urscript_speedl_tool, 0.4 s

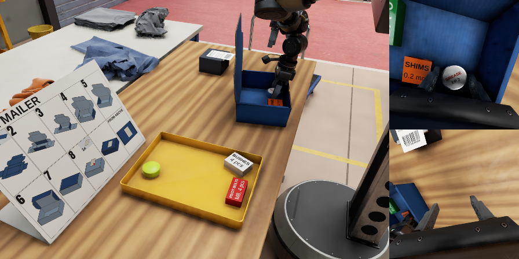R 347 505 1321, -16 97 -16, 37 21 90, 74. L 319 614 1070, -22 98 4, 19 0 98, 66. Base. Camera 635, 0 60 80, 100 0 0

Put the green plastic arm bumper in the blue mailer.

speedl(in_tool([0.000, 0.000, 0.000, 0.00, 0.00, 0.00]), a=5) # right
rq_move(82) # right
speedl(in_tool([0.041, 0.000, -0.151, 0.00, 0.00, 0.00]), a=5) # left
rq_move(102) # left
set_base([0.000, 0.000, 0.000])
